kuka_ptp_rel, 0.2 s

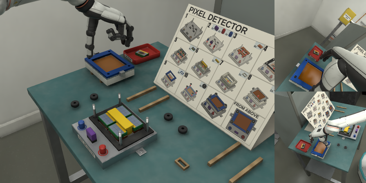R joints -20 21 80 -43 60 30, 732 185 115, 0 -1 -100, 97 -25 0, 130, tips 22 -9 177, 34 143 178, 9 142 178, -14 57 94, -30 55 85. Torso joints 355. Base. Camera 68 -517 611, 61 52 -59, 64 -77 -2

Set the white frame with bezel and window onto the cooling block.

PTP_REL {A1 0.01, A2 0.54, A3 1.34, A4 -0.11, A5 -2.02, A6 1.72}
GRIP(130.1)
